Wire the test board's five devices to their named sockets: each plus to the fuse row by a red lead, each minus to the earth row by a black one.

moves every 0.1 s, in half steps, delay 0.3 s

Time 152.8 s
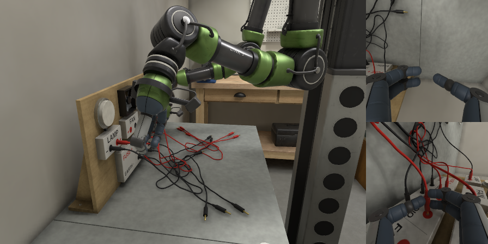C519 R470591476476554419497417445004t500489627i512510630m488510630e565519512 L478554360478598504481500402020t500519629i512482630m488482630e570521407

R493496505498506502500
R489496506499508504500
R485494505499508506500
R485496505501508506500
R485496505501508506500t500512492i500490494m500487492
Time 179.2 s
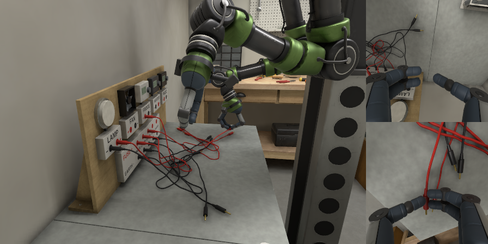C519 R548599512493600506412491546002t500489627i512509629m488509631e618515509 L497546374478597504481500402020t500519629i512482630m488482630e592516412

R416458486512416520500
R411464483513414514500
R409470481514414508500t500508496i500493496m500490493
R404474478515414501500
R402476476516414497500
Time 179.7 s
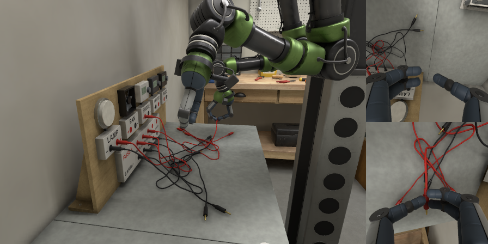C519 R531589510471596502405471489002t500489628i512508630m488509632e614516515 L497546374478597504481500402020t500519629i512482630m488482630e592516412

R398480469515414491500
R395486463513416483500t500508496i500499500m500488492
R394494455510416478500
R391502450508418476500
R394510447503416483500
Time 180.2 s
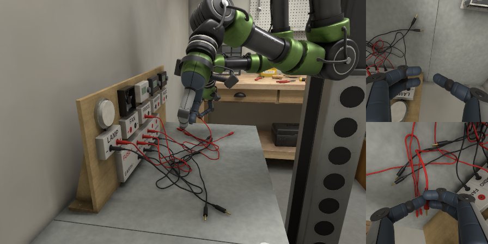C519 R511584505473596494429476434000t500490628i512502626m488509632e595520514 L497546374478597504481500402020t500519629i512482630m488482630e592516412

R401518450498416492500
R412524458498428498500
R423530468496446501500
R437532482498468502500
R451532491
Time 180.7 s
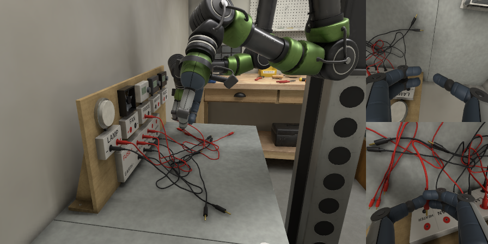C519 R490586495491599487475485404000t500490628i512502627m488510632e572520508 L497546373478598504481500402020t500519629i512482630m488482630e592516412

R471522497i500499500m500487492
hold
hold
hold
hold
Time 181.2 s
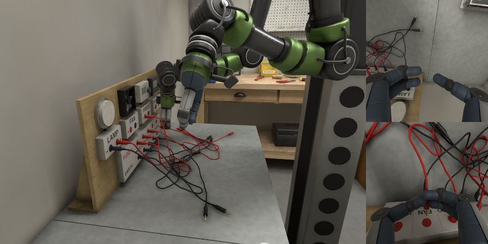C519 R478592492493598484494484402000t500490628i512501627m488510632e563518506 L497546373478597504481500402020t500519629i512482630m488482630e592516412

hold
R507500507500508500500
R515500513502516500500
R527500525504526499500m500486491
R537502534508536498500
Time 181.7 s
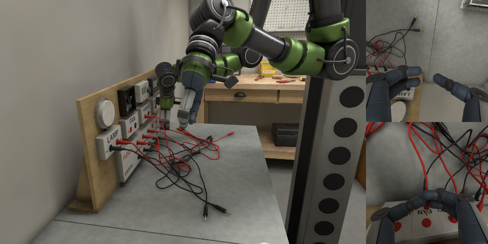C519 R478592492492598484494484402000t500490628i512501627m488510632e563519506 L497546373478597504481500402020t500519629i512482630m488482630e592516412

R545504542509546496500
R548508546511552496500
R548516550511556494500
R544526551511556494500
R540536547511558494500
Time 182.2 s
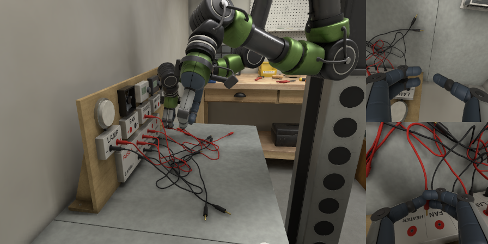C519 R484593497491599490472488405000t500490628i512501627m488509632e567519507 L497546373478597504481500402020t500519629i512482630m488482630e592516412

R533544545509558494500
R530552541509558492500
R526556538508556490500
R522556530506552491500
R515552524505542493500
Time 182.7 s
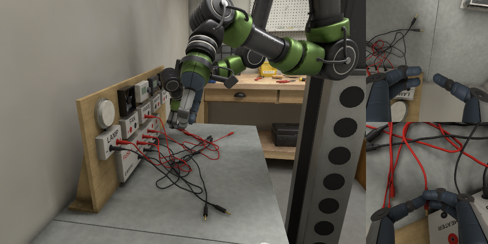C519 R492599507493600500436496423000t500490628i512501627m488509632e566519509 L497546373478597504481500402020t500519629i512482630m488482630e592516412

R511546514503528495500t500507497
R505538507
R505524503
hold
R502504500t500509495i500499499m500486490
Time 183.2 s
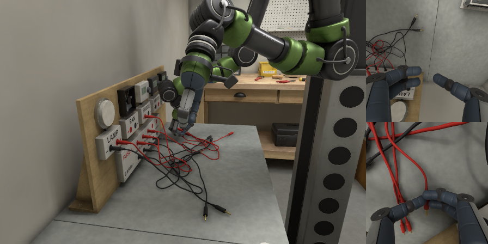C519 R495610513499600506416502446000t500490629i512501627m488509632e558517509 L497546374478597504481500402020t500519629i512482630m488482630e592516412

hold
hold
hold
Rt500505498i500499500m500492496
Rt500499500i500500501m500499500
Rt500498500i500502500m500502500
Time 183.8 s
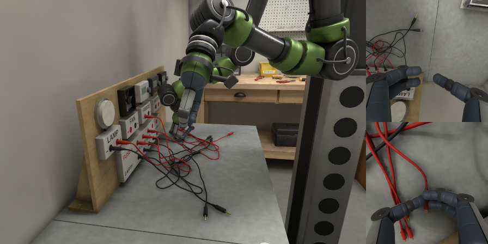C519 R496613513500600506415503447000t500490629i512501626m488509632e556517509 L497546373478597504481500402020t500519629i512482630m488482630e592516412

Rt500497500i500503500m500503500
Rt500496500i500505500m500505500
Rt500492500i500512501m500508499
Rt500493500i500512502m500507499
Ri500510503
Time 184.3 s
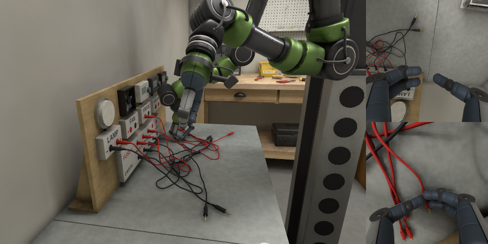C519 R495613513500600506415503447004t500487629i512504627m488512632e556517509 L497546373478597504481500402020t500519629i512482630m488482630e592516412

Rt500499500i500506502
Ri500504502
hold
hold
hold
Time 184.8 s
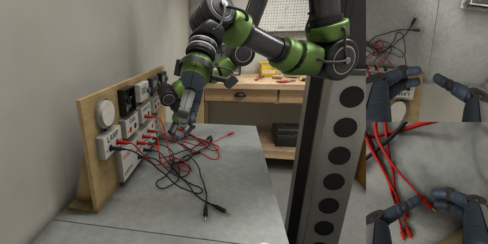C519 R496613513500600506415503447020t500480629i512517630m488518631e556517509 L497546373478597504481500402020t500519629i512482630m488482630e592516412

hold
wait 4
R502500502500488500500
R503500504500474500500
R503502506500464500500
R502502508500460500500
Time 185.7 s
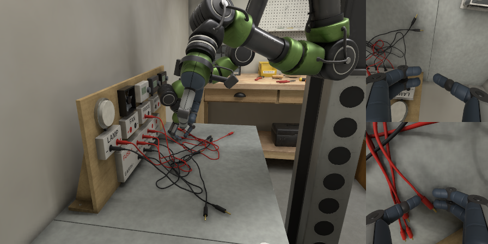C519 R495613513500600506416503446020t500481629i512518631m488518631e557517509 L497546373478597504481500402020t500519629i512482630m488482630e592516412

R502502508500460500500
R501500506500458500500
R501500506502458500500
R503502506502458502500
R503502506500460502500
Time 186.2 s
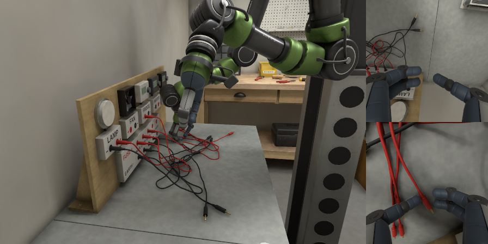C519 R495613514499600505431503427020t500481629i512518631m488518631e560518509 L497546373478597504481500402020t500519629i512482630m488482630e592516412

R503502506500462500500
R503504506500472500500
R501506504
R500510502
R500510500
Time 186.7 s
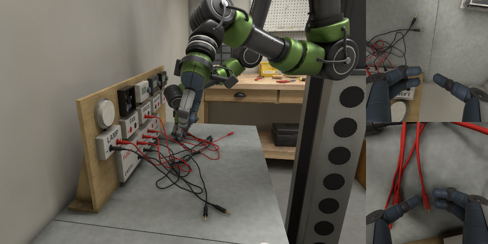C519 R496614515497600505454503411020t500481629i512518631m488518631e565519509 L497546373478597504481500402020t500519629i512482630m488482630e592516412

R502508500
R502508500
hold
Ri500501501
Rt500500501
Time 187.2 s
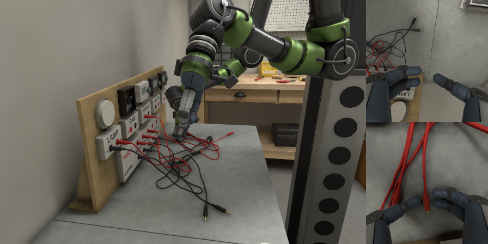C519 R495615515497600505458503409020t500481629i512517630m488518631e565519509 L497546373478597504481500402020t500519629i512482630m488482630e592516412

hold
Rt500504501i500496501m500495500
hold
Rt500504501i500496501m500495500
Rt500504501i500496501m500495500
Rt500504501i500496501m500495500
Rt500504501i500496501m500495500
Rt500499501i500496501m500500499
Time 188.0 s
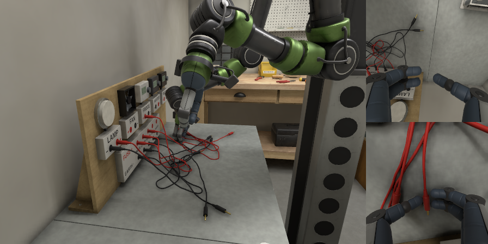C519 R495615515497600505458503409012t500484629i512514630m488513631e565519509 L497546373478597504481500402020t500519629i512482630m488482630e592516412

Rt500501500i500499500m500498499
Rt500505497i500497498m500495497
Rt500509495i500495497m500492496
Rt500510495i500494497m500492496
Rm500492496
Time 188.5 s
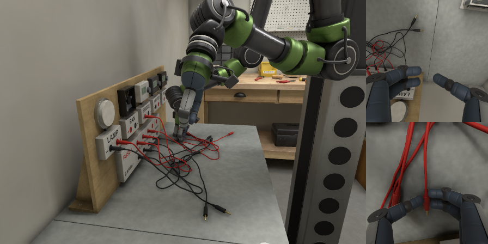C519 R495615515497600505458503409007t500486629i512510630m488511631e565519509 L497546373478597505481500402020t500519629i512482630m488482630e592516412

hold
Rt500508496
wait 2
R502492502
R504478499
R503456493498496502500
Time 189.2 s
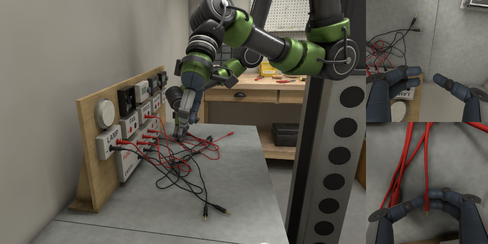C519 R495615515497600505458503409005t500488627i512510629m488510630e565519509 L497546373478597504481500402020t500519629i512482630m488482630e592516412

R501436482494490503500
R497420466489480504500
R494410450485474505500
R486410438483470505500
R476416429483470505500
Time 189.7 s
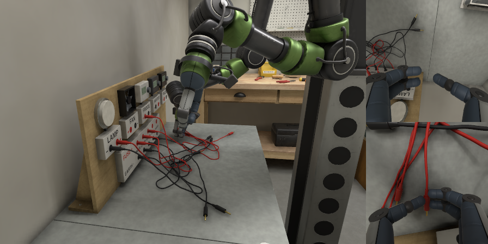C519 R495607513495600502463500407004t500489627i512510630m488510631e571520509 L497546374478597504481500402020t500519629i512482630m488482630e592516412

R459430422481470506500i500493496m500491495
R448446422480472504500
R438470434484476503500
R436494451490484502500
R446512472494490501500
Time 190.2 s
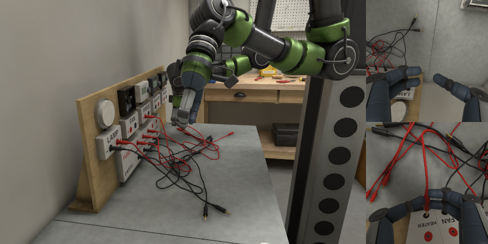C519 R489591499492599489483487402004t500488627i512510630m488510630e573520509 L497546373478597504481500402020t500519629i512482630m488482630e592516412

R459520486
R477516496
hold
hold
hold
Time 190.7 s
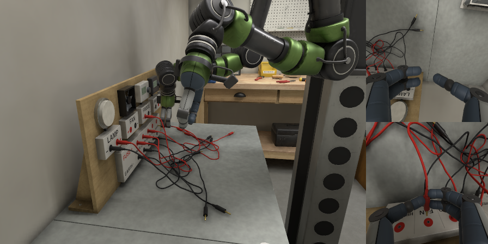C519 R479592492493598483491483402004t500488627i512510630m488510630e563519506 L497546373478598504481500402020t500519629i512482630m488482630e592516412

hold
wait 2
R498496500
R496492501500500502500
R494488499
R492488500
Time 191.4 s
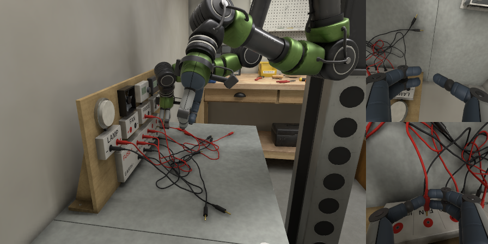C519 R478592492493598483491483402004t500488627i512510630m488510630e562518506 L497546373478597504481500402020t500519629i512482630m488482630e592516412

R490490502500500502500
R490496502
R490500502
R490504502
R490504502
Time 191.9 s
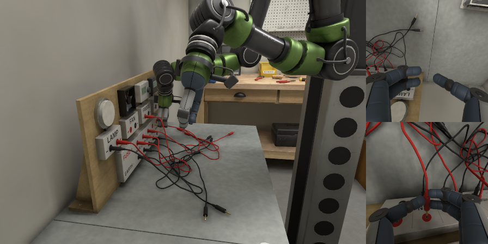C519 R476591492492598483491483402004t500488627i512510630m488510630e561518506 L497546373478597504481500402020t500519629i512482630m488482630e592516412

R492506502
R492504502
R494502501
R494500503
R494500503
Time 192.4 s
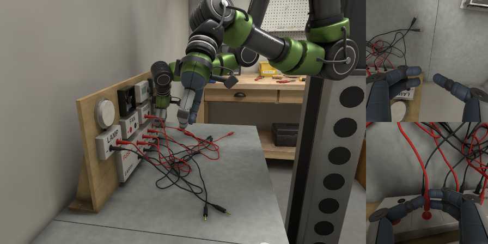C519 R474592492492598484491483402004t500488627i512510630m488510630e559517505 L497546373478597504481500402020t500519629i512482630m488482630e592516412

R493498503t500507497i500492496
R492498502
R492498502
R500500500
R502498500
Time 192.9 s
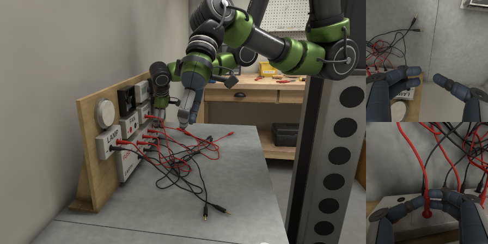C519 R473592493492598484491483402004t500488628i512509630m488510630e558517505 L497546373478597504481500402020t500519629i512482630m488482630e592516412

hold
hold
hold
hold
hold
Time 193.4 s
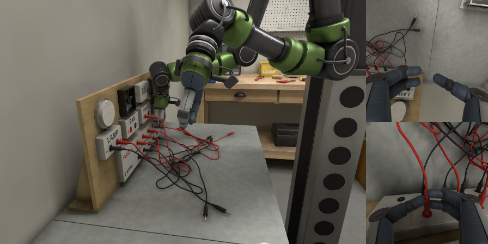C519 R473592493491598484491483402004t500488628i512509630m488510630e558517505 L497546373478598504481500402020t500519629i512482630m488482630e592516412

hold
R498500500t500513492i500489492m500487492
R494498503500500502500t500514490i500488491m500486491
R491498504501500504500t500515490i500487491m500485491
R485496505502500508500t500514491
R484496503502500508500t500514492
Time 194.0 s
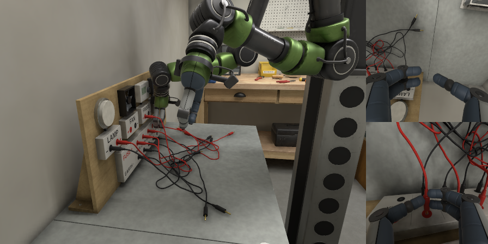C519 R473592492492598484491483402004t500489628i512509629m488509630e558517505 L497546373478597504481500402020t500519629i512482630m488482630e592516412

R484498503500502510500
R482496503500502512500
R478498504500502512500
R476496505502502510500
R473496505
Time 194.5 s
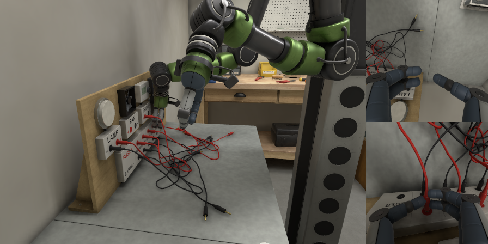C519 R471592493487598484491483402003t500489627i512509629m488509630e558517505 L497546373478597505481500402020t500519629i512482630m488482630e592516412

R473496505t500515490i500487493
R478498504
hold
hold
hold
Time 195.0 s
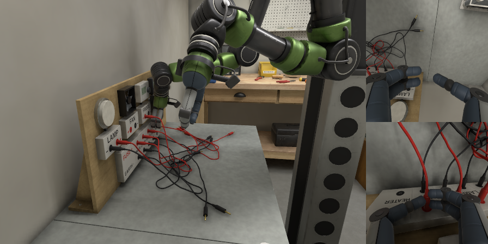C519 R469592493483597485491484402003t500490627i512510629m488510631e558517505 L498546373478597505481500402020t500519629i512482630m488482630e592516412

hold
R490498502t500508495i500493496m500492495
R498498500t500501500i500499500m500499500
R500498500t500499500i500501500m500501500
R500496502t500498500i500502500m500502500
R509484504t500497500i500503500m500503500
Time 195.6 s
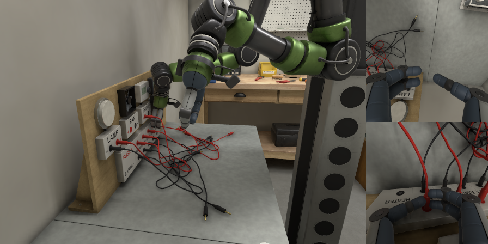C519 R469592493482597486491484402004t500489627i512510629m488510631e559517505 L498546373478597505481500402020t500519629i512482630m488482630e592516412

R520468508500502500500t500494500i500506500m500507499
R543454522502512498500t500494501i500506500
R563452541504528497500t500496502i500504501
R584462565505548495500
R597480583507564493500
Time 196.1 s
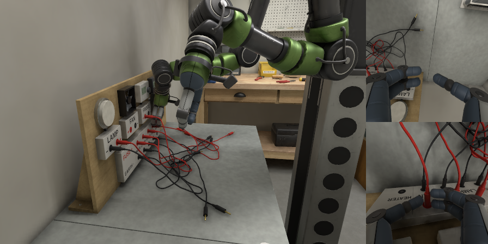C519 R471588494482597486490484402017t500483628i512516630m488517631e562518506 L497546373478598504481500402020t500519629i512482630m488482630e592516412

R603508592508574490500
R600532595508576488500
R593554590508576486500
R581568584506572487500
R569568570504564489500
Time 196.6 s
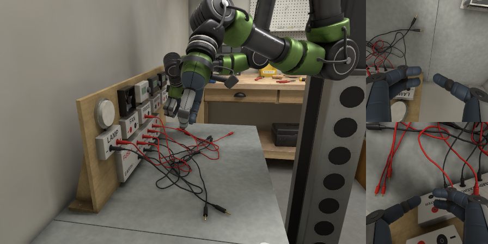C519 R490585510483599497450489414020t500481629i512518631m488519631e575521510 L497546373478597504481500402020t500519629i512482630m488482630e592516412

R554560557502552491500
R537538536503534493500
hold
hold
R502502500500502500500
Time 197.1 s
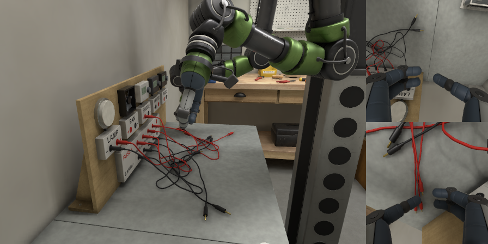C519 R503597524491599505418496442020t500481629i512518631m488519631e577521512 L497546374478597504481500402020t500519629i512482630m488482630e592516412

R502500500
hold
R500506502500498500500
R499520504499492496500
R497536507500488492500
R496550509500484490500
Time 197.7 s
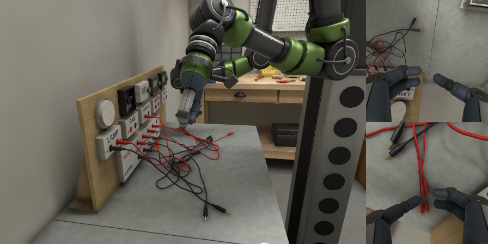C519 R504598525492600506417497445020t500481629i512518631m488519631e577521512 L497546374478597504481500402020t500519629i512482630m488482630e592516412

R496554509502484489500
R497554507500488492500
R498546502501492496500
R500538502
R499526496500494500500
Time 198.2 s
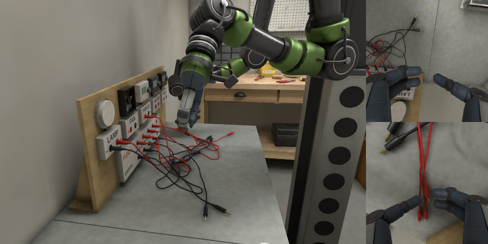C519 R503608527498600506422502437020t500481629i512518631m488519631e570520512 L497546374478597504481500402020t500519629i512482630m488482630e592516412

R494514491500488500500
R489504486500480500500
R484500483500476500500
R484500481500474500500
R484500479500474500500
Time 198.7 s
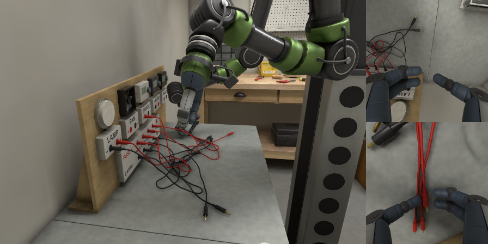C519 R502613526499600506427503432020t500481629i512518631m488519631e567519512 L497546374478597504481500402020t500519629i512482630m488482630e592516412

R486500480500476502500
R488500482500478500500
R491500487500484500500
R497500493498490500500
R499500496
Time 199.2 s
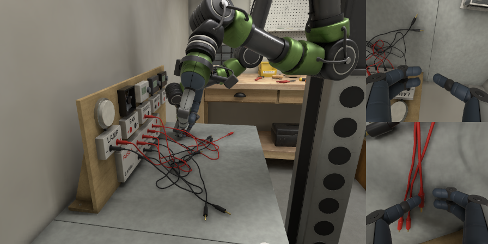C519 R498613522498600506440503420020t500481629i512518631m488519631e566519510 L497546373478597504481500402020t500519629i512482630m488482630e592516412

hold
hold
R507502505502514500500
R512504510502526500500
R512506510502526500500
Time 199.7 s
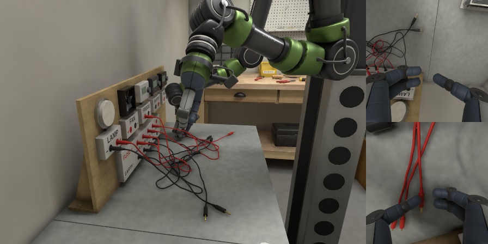C519 R497613521497600505443502418020t500481629i512518631m488519631e566519510 L497546374478597504481500402020t500519629i512482630m488482630e592516412

R507508507
R502510502
R502512500
hold
hold
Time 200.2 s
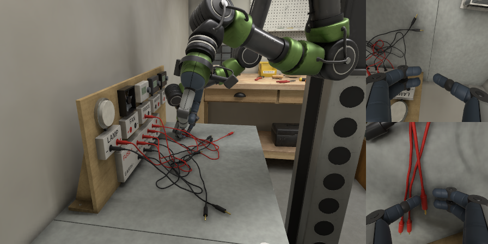C519 R499615522498600506433503426020t500481629i512518631m488519631e564519511 L497546374478597504481500402020t500519629i512482630m488482630e592516412

hold
Rt500500501
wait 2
Rt500504501i500496501m500495500
hold
Rt500504501i500496501m500495500
Rt500504501i500496501m500495500
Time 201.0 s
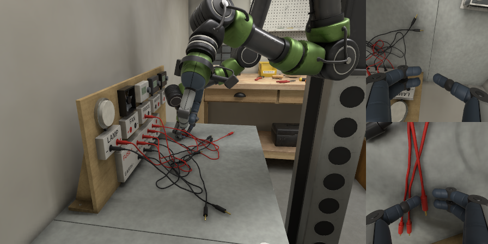C519 R499615522498600506433504426019t500481629i512517630m488518631e563519510 L497546373478597504481500402020t500519629i512482630m488482630e592516412

Rt500504501i500496501m500495500
Rt500504501i500496501m500495500
Rt500499501i500495501m500500499
Ri500498500m500501499
Rt500504498i500498499m500496498
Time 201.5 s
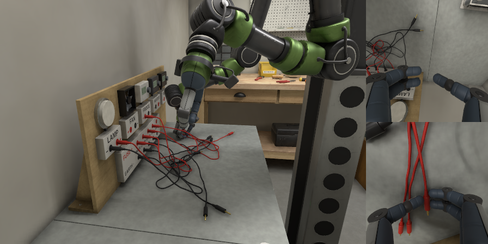C519 R499615522498600506433504426007t500487629i512511630m488511631e563519510 L497546373478597504481500402020t500519629i512482630m488482630e592516412

R504508501t500508496i500496498m500492497
Rt500511494i500494497m500490496
Ri500494497
Rm500492496
hold
